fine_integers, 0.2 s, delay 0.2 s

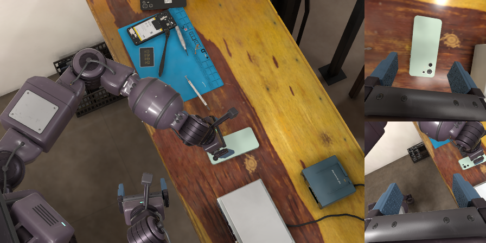R 540 22 1118, 22 77 -60, 96 -29 -2, 94. L 832 144 858, 50 -5 -86, -10 -100 0, 94. Camera 490 -422 2600, 14 36 -92, 91 -42 -3
54043,2162,111815,-19417,-14245,-9562,9400,83159,14410,85797,30026,-1439,8176,9394

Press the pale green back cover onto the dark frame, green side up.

54042,2187,111819,-19424,-14249,-9566,9400,77046,15334,89798,29140,-2156,10109,9394
